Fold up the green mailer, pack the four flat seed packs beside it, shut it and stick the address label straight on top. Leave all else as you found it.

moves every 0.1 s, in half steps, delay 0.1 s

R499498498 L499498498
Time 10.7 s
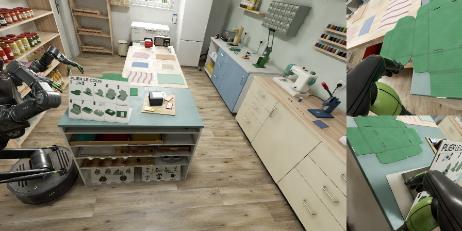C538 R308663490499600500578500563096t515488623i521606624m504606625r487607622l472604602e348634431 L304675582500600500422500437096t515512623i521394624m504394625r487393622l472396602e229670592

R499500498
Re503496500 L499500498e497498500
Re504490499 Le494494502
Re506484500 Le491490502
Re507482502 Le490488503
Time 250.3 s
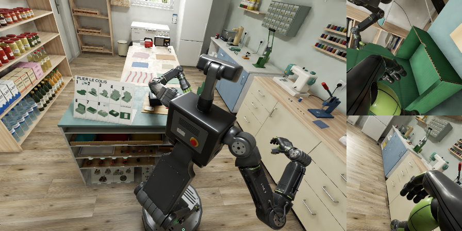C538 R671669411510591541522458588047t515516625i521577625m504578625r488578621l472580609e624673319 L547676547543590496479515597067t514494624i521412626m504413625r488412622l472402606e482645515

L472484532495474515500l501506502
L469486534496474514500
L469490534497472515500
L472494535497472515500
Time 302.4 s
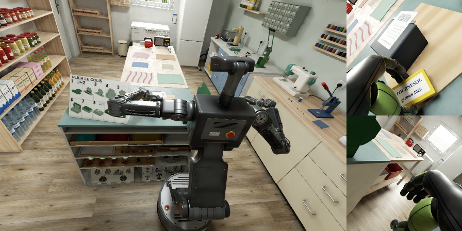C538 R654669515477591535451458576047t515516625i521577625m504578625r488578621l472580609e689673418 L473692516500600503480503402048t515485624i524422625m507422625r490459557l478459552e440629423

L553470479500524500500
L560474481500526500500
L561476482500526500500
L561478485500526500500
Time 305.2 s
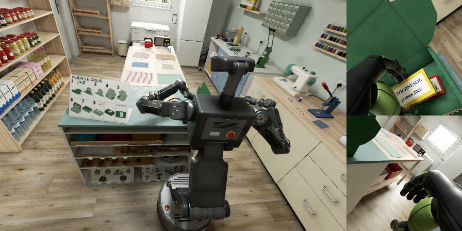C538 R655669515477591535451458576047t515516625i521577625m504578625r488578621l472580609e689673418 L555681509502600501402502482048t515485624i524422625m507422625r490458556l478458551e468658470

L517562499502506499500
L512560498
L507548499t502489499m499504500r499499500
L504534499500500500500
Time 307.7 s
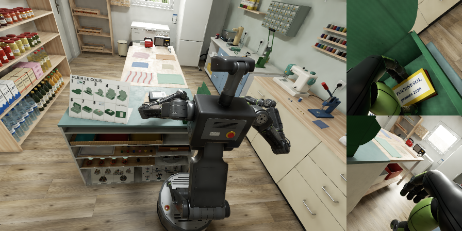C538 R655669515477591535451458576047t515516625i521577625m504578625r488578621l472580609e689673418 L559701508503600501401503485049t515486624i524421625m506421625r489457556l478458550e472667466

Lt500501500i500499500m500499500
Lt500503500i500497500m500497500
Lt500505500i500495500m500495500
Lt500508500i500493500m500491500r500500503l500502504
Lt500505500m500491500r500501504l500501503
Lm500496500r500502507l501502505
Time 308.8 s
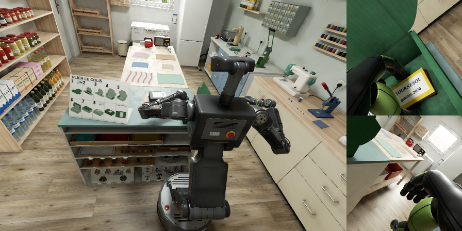C538 R655669515477591535451458576047t515516625i521577625m504578625r488578621l472580609e689673418 L559701508503600501401503485065t515493624i524414625m506413625r490459564l478460557e472667466

L499486498r500500501l501500502
L499470498r500500501
L496456498
L493448498r500501501
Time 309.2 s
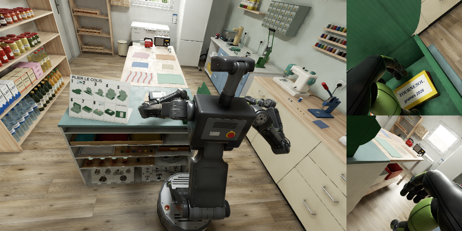C538 R655669515477591535451458576047t515516625i521577625m504578625r488578621l472580609e689673418 L559695508503600501401503485065t515493624i524414625m506413625r490459565l479461559e472665468

L490444501500498500500
L486442502500494500500
L480446504500492500500
L475448505500494500500
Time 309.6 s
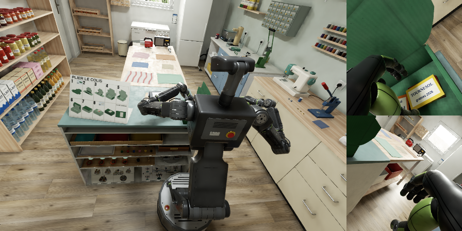C538 R655669515477591535451458576047t515516625i521577625m504578625r488578621l472580609e689673418 L557685509503600502402503482065t515493624i524414625m506413625r490460566l479461559e471661470

L477458507500494500500
L481470503
L490484501500498500500
hold
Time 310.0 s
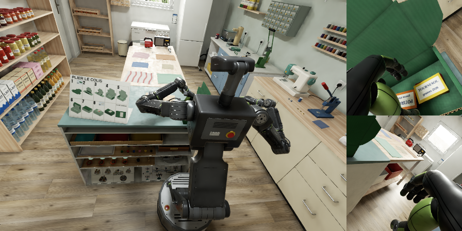C538 R655669515477591535451458576047t515516625i521577625m504578625r488578621l472580609e689673418 L552677510503600502402503478065t515493624i524414625m506413625r490460566l479461559e468657470

hold
L499498498
L496498498t500505500i500495500m500495500
L486496499500494500500t500514500i500489500m500487500
L472494501499486498500
L454494505500478497500t500508500i500492500
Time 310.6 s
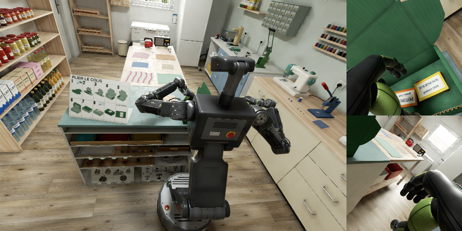C538 R655669515477591535451458576047t515516625i521577625m504578625r488578621l472580609e689673418 L549676511503600501404503473087t515505624i524404625m506402625r490460566l479461559e466656468

L444494508500474497500
L441492514502472499500m500499500
L442492521502470499500i500499500
L445494531502470499500
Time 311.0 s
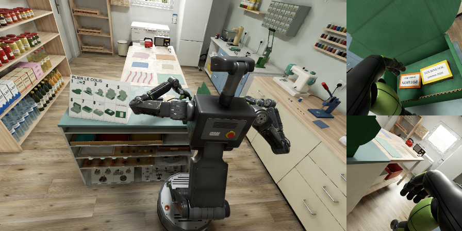C538 R654669515477591535451458576047t515516625i521577625m504578625r488578621l472580609e689674418 L537675514504600503412505453092t515507624i524400625m506400625r490460566l479461559e458654460

L447496537502470499500
L450498540502470499500
L450498546500470500500
L445498550500472500500
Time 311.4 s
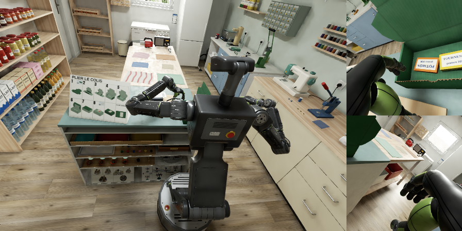C538 R654669515477591535451458576047t515516625i521577625m504578625r488578621l472580609e689674418 L526675524504600504425505434093t515507624i524399625m506400625r490460566l479461559e455652457

L443496554500472500500
L443494557500470500500
L443494557501470502500
L442496558501470502500
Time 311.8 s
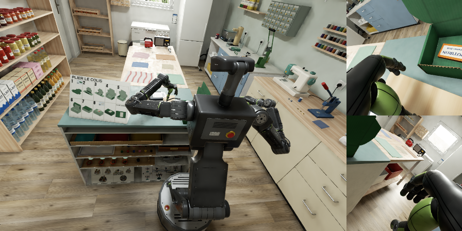C538 R654669515477591535451458576047t515516625i521577625m504578625r488578621l472580609e689674418 L513674536503600504441505419093t515507624i524399625m506400625r490460566l479461559e455651457

L443498559502470499500
L446498560502470499500
L447498558501470502500
L449498557500472503500
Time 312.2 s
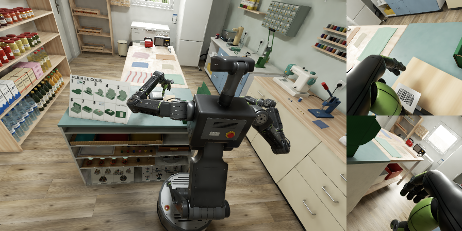C538 R654669515477591535451458576047t515516625i521577625m504578625r488578621l472580609e689674418 L501674550502600505461505408093t515507624i524399625m506400625r490460566l479461559e457650461

L448496560500472503500
L447496564500472500500
L445500565500472500500e527484538
L447502567498472501500
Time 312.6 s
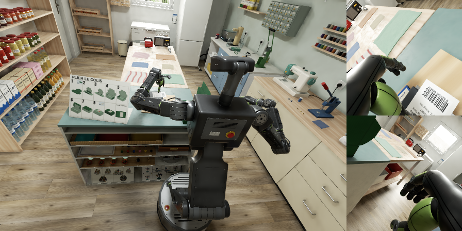C538 R654669515477591535451458576047t515516625i521577625m504578625r488578621l472580609e689673418 L489675564501600504482504402093t515507624i524399625m506400625r490460566l479461559e462648469

L447504567498472501500
L450514558498476501500
L455518552500478503500
L467526536500484503500
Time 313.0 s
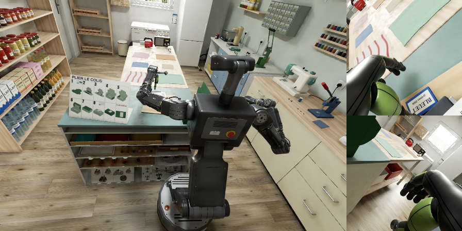C538 R654669515477591535451458576047t515516625i521577625m504578625r488578621l472580609e689673417 L478678578500600501501501400093t515507624i524399625m506400625r490460566l479461559e471644479

L478530521500492503500
L489520509
L496504501
hold
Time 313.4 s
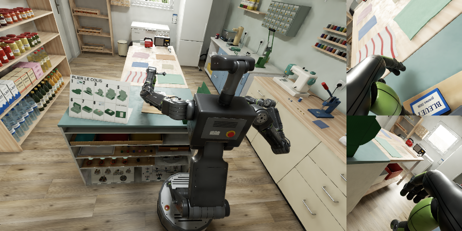C538 R654669515477591535451458576047t515516625i521577625m504578625r488578621l472580609e689673417 L475682581499600501504501400093t515507624i524399625m506400625r490460566l479461559e474644481

hold
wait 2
L502498499
hold
hold
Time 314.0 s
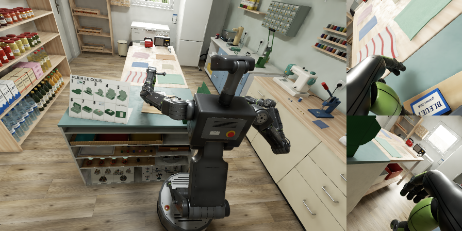C538 R654669515477591535451458576047t515516625i521577625m504578625r488578621l472580609e689673417 L475682581499600501504501400093t515507624i524399625m506400625r490460566l479461559e474644481

hold
L497502497499498498500
L495508494
L492516494499498498500
L489522493497498500500
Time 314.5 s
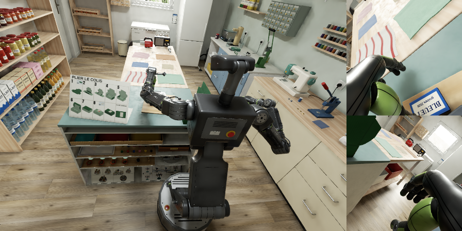C538 R654669515477591535451458576047t515516625i521577625m504578625r488578621l472580609e689673417 L474684580500600500505500400093t515507624i524399625m506400625r490460566l479461559e474645481

L492526494
L496526495498498501500
L499526498
L498526501
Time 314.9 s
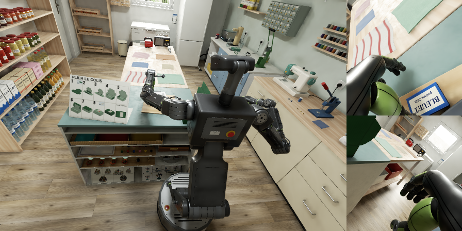C538 R654669515477591535451458576047t515516625i521577625m504578625r488578621l472580609e689673417 L473690580500600499507499400093t515507624i524399625m506400625r490460566l479461559e475647481

L497528500
L499526498
L500520497
L500514497
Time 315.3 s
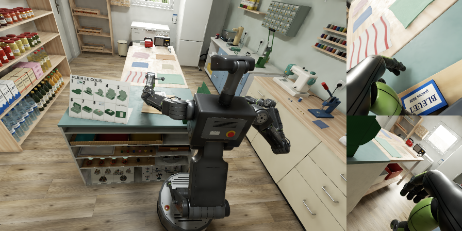C538 R654669515477591535451458576047t515516625i521577625m504578625r488578621l472580609e689673417 L473696580500600499507499400093t515507624i524399625m506400625r490460566l479461559e476649481

L499506498
hold
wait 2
L500500497
L500504497
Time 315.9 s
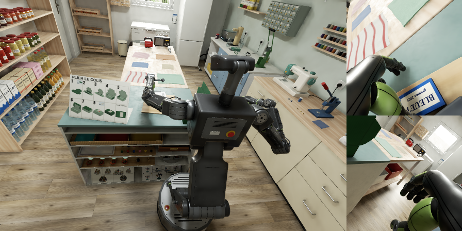C538 R654669515477591535451458576047t515516625i521577625m504578625r488578621l472580609e689673417 L473698580499600499507499400093t515507624i524399625m506400625r490460566l479461559e476649481

L500508497
L499510498
L499510498
L499508496
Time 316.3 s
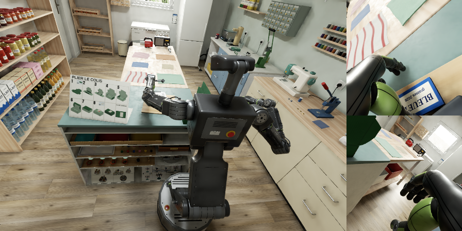C538 R654669515477591535451458576047t515516625i521577625m504578625r488578621l472580609e689673417 L473700580499600499507499400093t515507624i524399625m506400625r490460566l479461559e477650481

L499506496
L499504498
hold
L500498497
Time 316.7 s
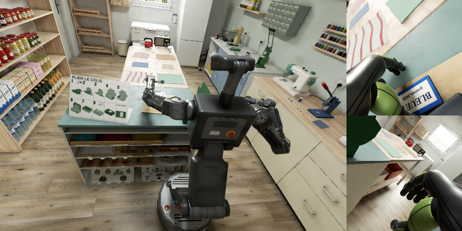C538 R654669515477591535451458576047t515516625i521577625m504578625r488578621l472580609e689673417 L472702580499600499507499400093t515507624i524399625m506400625r490460566l479461559e477650481

hold
hold
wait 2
Lt500488500i500512500m500512500
hold
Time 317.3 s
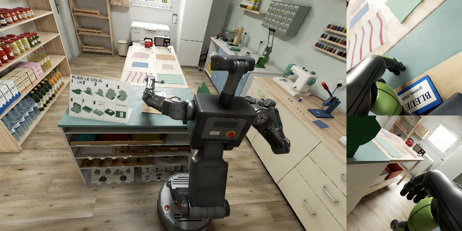C538 R654669515477591535451458576047t515516625i521577625m504578625r488578621l472580609e689673417 L473702580499600499507499400086t515504625i524403626m506403625r490460566l479461559e477651481

Lt500490500i500511500m500512500
Lt500490500i500511500m500512500
Lt500488500i500512500m500512500
Lt500490500i500510500m500506500
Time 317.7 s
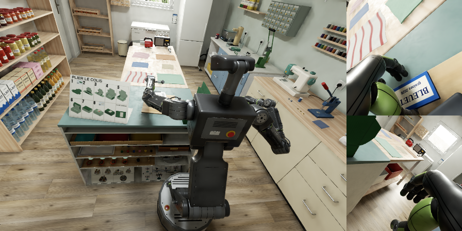C538 R654669515477591535451458576047t515516625i521577625m504578625r488578621l472580609e689673417 L473702580499600499507499400054t515489625i524419626m506420625r490460566l479461559e477651481

Lt500497500m500505500
Lt500500499i499500500m500502500
Lt500495499i499502499m500504499r500500498l500500499
Lt500491499i500503499m500504499r500500497l500500497
